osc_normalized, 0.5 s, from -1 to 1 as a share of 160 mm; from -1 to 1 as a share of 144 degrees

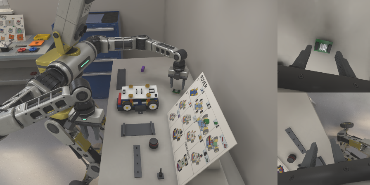R 329 -360 184, 0 -1 -100, -99 -14 0, 32. L 567 244 46, 1 0 -100, 100 -8 1, 58. Base. Camera 665 -789 753, -26 76 -59, 95 30 -3

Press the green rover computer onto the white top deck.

[0.000, 0.000, 0.000, 0.000, 0.000, 0.000, 0.41, -0.012, 0.011, -0.122, -0.002, 0.004, 0.000, -0.05, 0.000, 0.000, 0.000]
